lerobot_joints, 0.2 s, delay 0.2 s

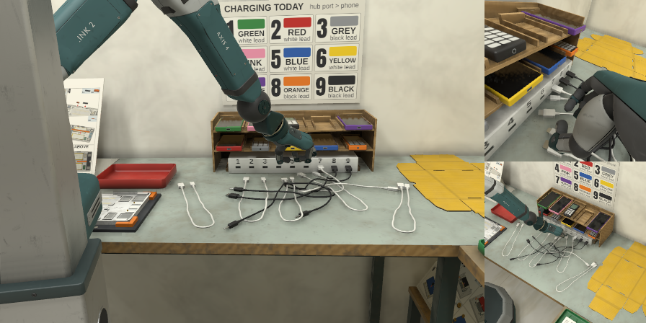R joints 62 38 107 -10 43, 387 -540 868, 48 -4 -88, -8 -100 0, 9, tips 17 30 106, 18 63 106, 6 44 73. Torso joints 585. Base. Camera -589 -264 1178, 95 -14 -29, -15 -99 -3
{"j1.pos": 61.9, "j2.pos": 38.3, "j3.pos": 106.6, "j4.pos": -10.3, "j5.pos": 42.6, "grip.pos": 9, "thumb_x.pos": 17.2, "thumb_y.pos": 29.6, "thumb_z.pos": 105.6, "index_x.pos": 18.0, "index_y.pos": 63.2, "index_z.pos": 106.2, "middle_x.pos": 6.2, "middle_y.pos": 43.5, "middle_z.pos": 73.2, "t1.pos": 585.1, "forward.pos": 0.0, "left.pos": 0.0, "turn_left.pos": 0.0}

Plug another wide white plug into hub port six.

{"j1.pos": 62.1, "j2.pos": 39.4, "j3.pos": 105.4, "j4.pos": -10.2, "j5.pos": 42.6, "grip.pos": 11, "thumb_x.pos": 17.2, "thumb_y.pos": 29.3, "thumb_z.pos": 105.8, "index_x.pos": 17.1, "index_y.pos": 65.3, "index_z.pos": 108.1, "middle_x.pos": 6.1, "middle_y.pos": 43.7, "middle_z.pos": 73.4, "t1.pos": 585.1, "forward.pos": 0.0, "left.pos": 0.0, "turn_left.pos": 0.0}
